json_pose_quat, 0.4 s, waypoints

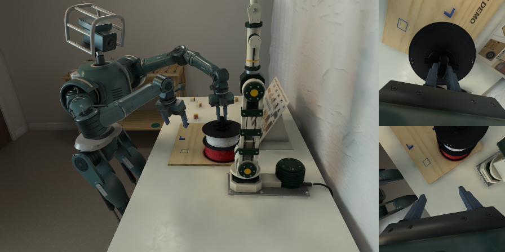R 444 -135 264, 6 32 -94, 99 -16 0, 80. L 593 77 206, 1 0 -100, 88 47 1, 21. Base. Camera 875 -1164 786, -31 85 -44, 95 31 -6
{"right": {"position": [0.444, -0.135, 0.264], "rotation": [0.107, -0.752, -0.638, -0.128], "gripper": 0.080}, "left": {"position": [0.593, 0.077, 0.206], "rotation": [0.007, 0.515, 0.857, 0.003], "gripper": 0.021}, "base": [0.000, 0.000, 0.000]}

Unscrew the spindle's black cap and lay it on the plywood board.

{"left": {"position": [0.591, 0.084, 0.223], "rotation": [0.006, 0.526, 0.850, 0.003], "gripper": 0.000}}
